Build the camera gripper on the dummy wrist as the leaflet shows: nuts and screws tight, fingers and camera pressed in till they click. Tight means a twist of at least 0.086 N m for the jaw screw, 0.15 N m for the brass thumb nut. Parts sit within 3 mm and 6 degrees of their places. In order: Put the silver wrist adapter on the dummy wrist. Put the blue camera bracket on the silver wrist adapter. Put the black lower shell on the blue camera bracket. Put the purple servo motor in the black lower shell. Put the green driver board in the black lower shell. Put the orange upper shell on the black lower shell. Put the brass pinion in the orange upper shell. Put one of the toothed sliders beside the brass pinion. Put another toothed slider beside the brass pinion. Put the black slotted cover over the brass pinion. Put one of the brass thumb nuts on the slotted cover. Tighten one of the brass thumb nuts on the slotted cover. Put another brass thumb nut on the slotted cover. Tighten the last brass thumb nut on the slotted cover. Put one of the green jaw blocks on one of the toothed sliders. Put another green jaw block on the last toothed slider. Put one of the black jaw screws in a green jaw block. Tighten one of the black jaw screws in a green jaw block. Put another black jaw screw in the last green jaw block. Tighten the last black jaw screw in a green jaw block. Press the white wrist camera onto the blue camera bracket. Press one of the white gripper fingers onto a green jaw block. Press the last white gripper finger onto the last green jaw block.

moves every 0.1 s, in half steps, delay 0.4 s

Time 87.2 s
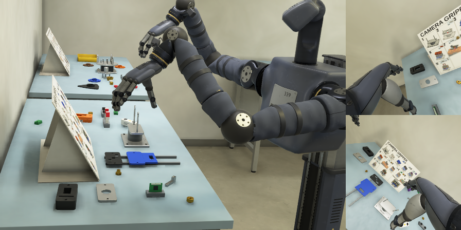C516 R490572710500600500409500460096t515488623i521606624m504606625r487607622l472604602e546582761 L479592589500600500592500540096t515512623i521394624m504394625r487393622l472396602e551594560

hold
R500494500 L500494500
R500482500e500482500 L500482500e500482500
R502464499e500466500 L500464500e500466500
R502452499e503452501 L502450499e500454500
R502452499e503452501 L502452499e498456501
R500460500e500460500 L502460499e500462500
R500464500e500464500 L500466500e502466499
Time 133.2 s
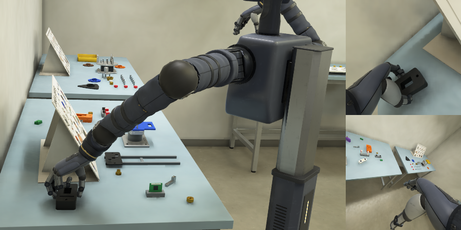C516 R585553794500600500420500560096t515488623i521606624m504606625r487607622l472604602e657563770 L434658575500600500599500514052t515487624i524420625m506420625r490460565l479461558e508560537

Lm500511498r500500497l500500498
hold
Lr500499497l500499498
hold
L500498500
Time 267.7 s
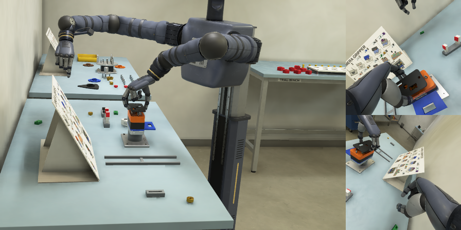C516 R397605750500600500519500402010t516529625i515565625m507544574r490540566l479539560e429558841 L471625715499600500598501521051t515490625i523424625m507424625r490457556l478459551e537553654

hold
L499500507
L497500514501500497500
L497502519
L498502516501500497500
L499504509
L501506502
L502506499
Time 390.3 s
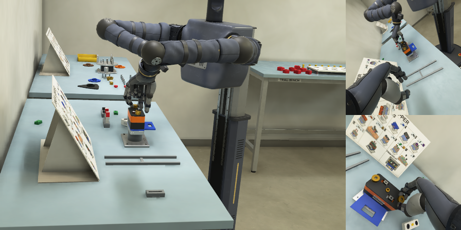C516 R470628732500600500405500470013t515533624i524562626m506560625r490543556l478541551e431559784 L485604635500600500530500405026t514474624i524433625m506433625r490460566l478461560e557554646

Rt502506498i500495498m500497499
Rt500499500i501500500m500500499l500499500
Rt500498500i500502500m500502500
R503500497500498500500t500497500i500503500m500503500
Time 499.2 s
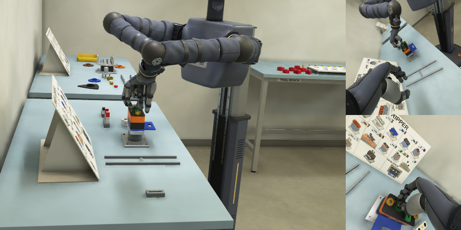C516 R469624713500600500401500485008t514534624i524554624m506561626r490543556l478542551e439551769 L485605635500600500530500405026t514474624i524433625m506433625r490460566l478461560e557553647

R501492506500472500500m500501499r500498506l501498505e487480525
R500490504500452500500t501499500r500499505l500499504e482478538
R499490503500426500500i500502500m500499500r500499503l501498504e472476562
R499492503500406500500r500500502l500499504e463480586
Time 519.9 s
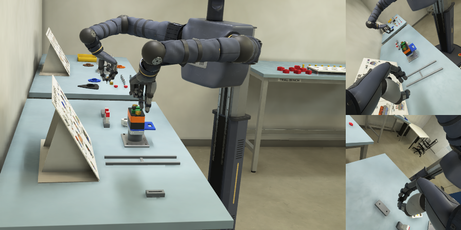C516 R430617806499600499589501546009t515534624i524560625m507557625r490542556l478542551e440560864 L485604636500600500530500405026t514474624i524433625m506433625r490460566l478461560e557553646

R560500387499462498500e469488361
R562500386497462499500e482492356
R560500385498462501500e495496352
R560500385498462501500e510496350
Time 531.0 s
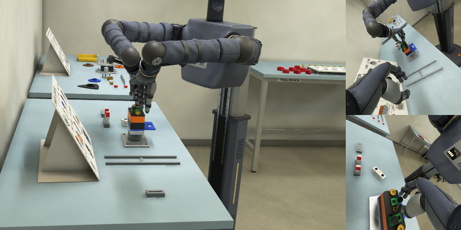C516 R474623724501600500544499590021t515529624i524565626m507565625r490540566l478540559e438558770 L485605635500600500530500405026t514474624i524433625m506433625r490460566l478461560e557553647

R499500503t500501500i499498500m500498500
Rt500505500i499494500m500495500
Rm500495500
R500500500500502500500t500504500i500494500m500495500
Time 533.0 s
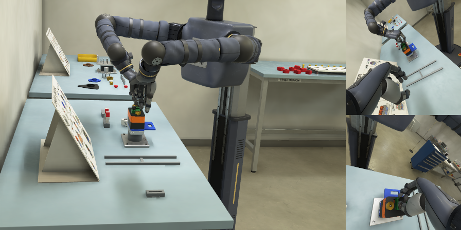C516 R474624724499600501593501462008t514535623i525558625m506559625r490540559l479540554e426554802 L485604635500600500530500405026t514474624i524433625m506433625r490460566l478461560e557553646

R500500500500538500500e530430474
R502500504500538500500t503512496r500501499l500501499e509480496
R502500504500542500500e484534520
R498500501500546500500
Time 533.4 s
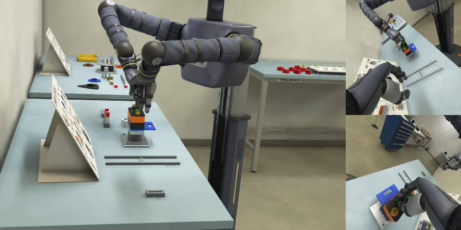C516 R474624725500600500556500417008t515535623i525558625m506559625r490541557l478541552e429538807 L485605635500600500530500405026t514474624i524433625m506433625r490460566l478461560e557553646

R498500501500562500500
R500500500501578502500
R501498497501594502500e493546453
R501498497498606501500e505528420
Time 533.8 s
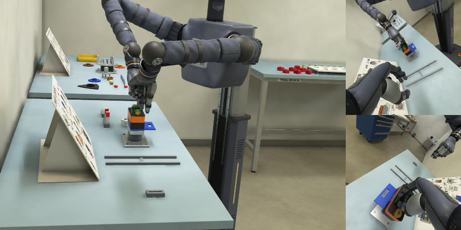C516 R474624725500600500530500405008t515535624i524558626m506559625r490542556l478542551e431533806 L485605635500600500530500405026t514474624i524433625m506433625r490460566l478461560e557553646

R501500497498606501500
R501500497501598502500e525518396
R500500500503584501500
R500500500501566502500
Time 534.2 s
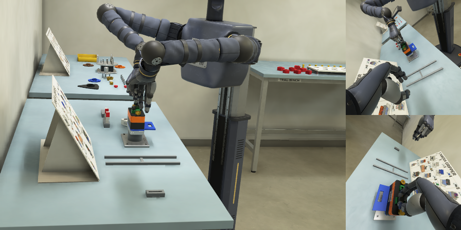C516 R474624725500600501476501403008t515535624i524559626m506559625r490542556l478542551e427545803 L485604635500600500530500405026t514474624i524433625m506433625r490460566l478461560e557553646

R500500500501546502500i498492497m500495499r499501500e518508455
R500500500503528501500
R500500500503516501500
hold
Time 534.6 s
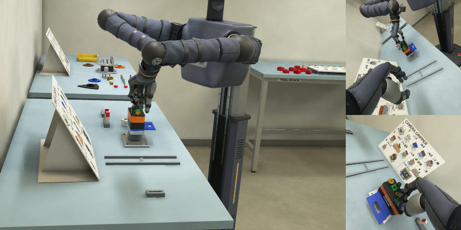C516 R474624725501600500419500442008t515535624i524559626m506558624r490542556l478542551e432550784 L485605635500600500530500405026t514474624i524433625m506433625r490460566l478461560e557553646

hold
Rt502511497i498493498m500496498
Rt501504499i499497499m500498499
Rt500499500i500501500m500501500
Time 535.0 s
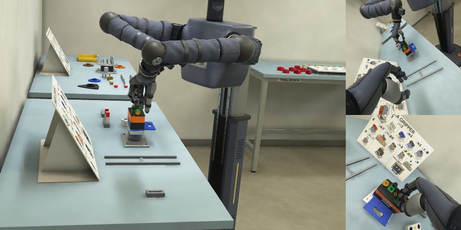C516 R474624725500600500407500463008t515535624i524558625m506558625r490543556l478542551e435551777 L485605635500600500530500405026t514474624i524433625m506433625r490460566l478461560e557553646

R500500500500498500500t500498500i500502500m500502500
R500498500500494500500t500497500i500503500m500503500
R500496500499486498500t500497500i500504500m500504500
R498492501499468498500t500497500
R498490501500446500500t500499500i500503500m500503500r500498503l501498502e481478552
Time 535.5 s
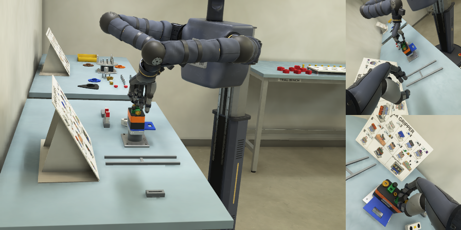C516 R474624725500600500407500464010t515534624i524559626m506559625r490543556l478542551e435551777 L485605635500600500530500405026t514474624i524433625m506433625r490460566l478461560e557553646

R499490503500420500500t500499500m500502500r501497504l500499502e476474580
R499492503500398500500r500500505l500499504e472478608
R499496503500390500500r500500503l500499503e475484615
R499498503499390498500r500500502l501498505
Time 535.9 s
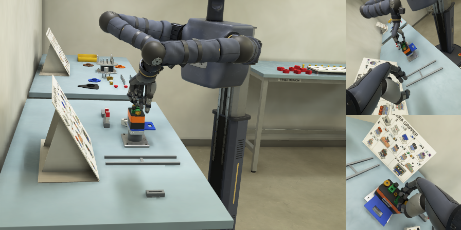C516 R474623725500600500412500453018t515530624i524563626m506563625r490543556l478542551e433550781 L485605635500600500530500405026t514474624i524433625m506433625r490460566l478461560e557553646

R498500501499398498500r500500502e498470571
R500498500499410498500r500500502l501499504e513442531
R499498498499430498500r500500502l500500502e520434502
R498498496499448498500r500500502
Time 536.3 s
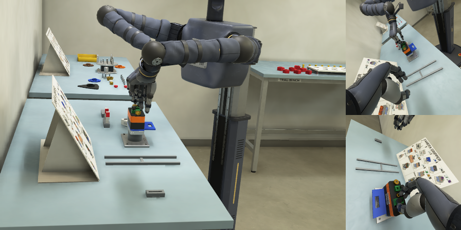C516 R474621725499600501462501408020t515529624i524565626m506565625r490541561l478541555e428545800 L485605635500600500530500405026t514474624i524433625m506433625r490460566l478461560e557553646

R498498496497456499500r500500502e502494499
R497500499497454499500e482546514
R496502502500450500500r500499501e475576517
R499500503500436500500r500499501e475600508
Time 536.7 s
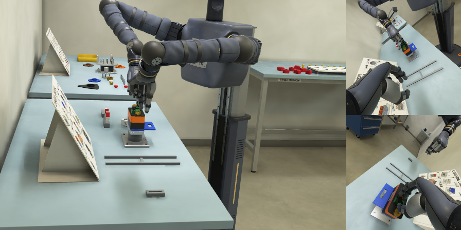C516 R474622725499600501526501404020t515529624i524565626m506565625r490541564l479539559e429536808 L485605635500600500530500405026t514474624i524433625m506433625r490460566l478461560e557553646

R500500500500422500500
R500500500502406499500
R501500497500394500500e504548429
R503500497500388500500
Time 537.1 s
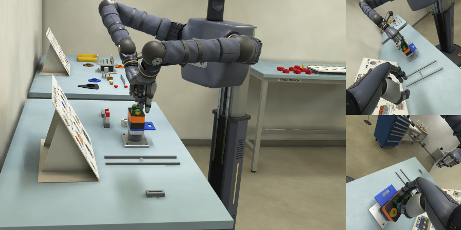C516 R473621725500600500557500418020t515529624i524565626m506565625r490541565l478539559e427541809 L485604635500600500530500405026t514474624i524433625m506433625r490460566l478461560e557553646

R501500497500386500500e521522402
R502500499500386500500
R502500499501388502500e536494402
R500504500501396502500e538480412
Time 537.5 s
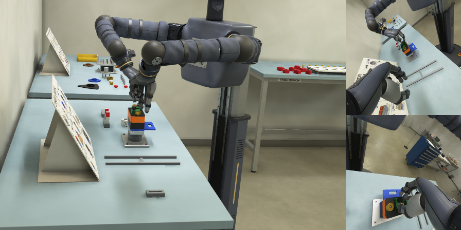C516 R473621725500600500596500471020t515529624i524565626m506565625r490540566l478539559e426558802 L485605635500600500530500405026t514474624i524433625m506433625r490460566l478461560e557553646

R499504498502406504500
R499506498500424504500
R500512500499442503500e523496462
R498510501501462502500
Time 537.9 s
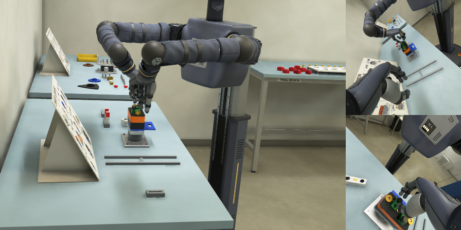C516 R474621725501600499586499551020t515529624i524565626m506565625r490540566l478539559e431561782 L485605635500600500530500405026t514474624i524433625m506433625r490460566l478461560e557553646

R498508501501476502500
hold
hold
hold
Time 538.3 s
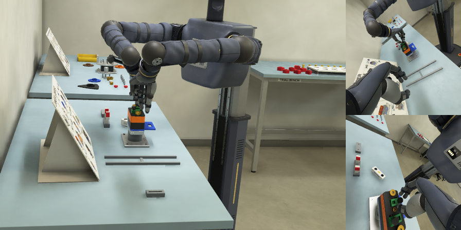C516 R474623724501600500545500589020t515529624i524565626m506565625r490540566l478539559e438559771 L485605635500600500530500405026t514474624i524433625m506433625r490460566l478461560e557553647

Rt500504500i500494500m500495500
R500502500
Rt500504500i500494500m500495500
Rt500504501i499494500m500494500
R500500500500502500500t500501501i499494500m500499500
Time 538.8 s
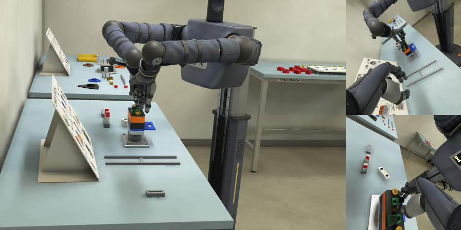C516 R474624724500600500535500594020t515529624i524565626m506565625r490540566l478539559e439559769 L485604635500600500530500405026t514474624i524433625m506433625r490460566l478461560e557554647

R500500500500506500500t500504499i499497499m500498499
R500500500500526500500t501510496i499496497m499496497r500500497l501500498
R498500501500550500500t501513495i499496497m499494497
R498500501500578500500t502509497m500495498r500500497l501501497e472506547
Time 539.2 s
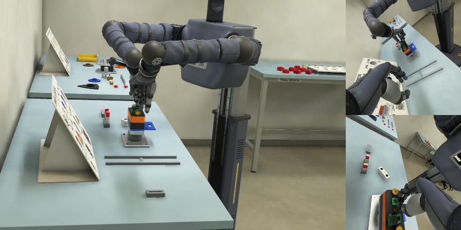C516 R474624724500600500535500594011t515533625i524559626m507560626r490540566l478539559e439559769 L485605635500600500530500405026t514474624i524433625m506433625r490460566l478461560e557554647

R499500503500600500500t502511497i499494499m500494498r500500497e463500572
R499500503498612501500t502512496i499493498m500493497r500500497l501500498
R499498503498614501500t502513496i499492498m499492497r500500497l500500498e463496596
R497498503499614498500t502514496r500500497l500500498e469484600
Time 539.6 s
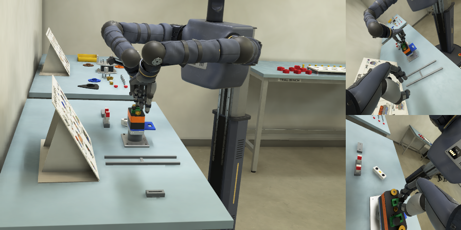C516 R474624724500600500552500585009t514534624i524557625m506559625r490540564l479539558e437561772 L485605635500600500530500405026t514474624i524433625m506433625r490460566l478461560e557554647

R497500503499614498500l500500498
R499500503498612501500r500501497l500501498e486466593
R499498503498606501500l500501498
R499498503498594501500e505432548
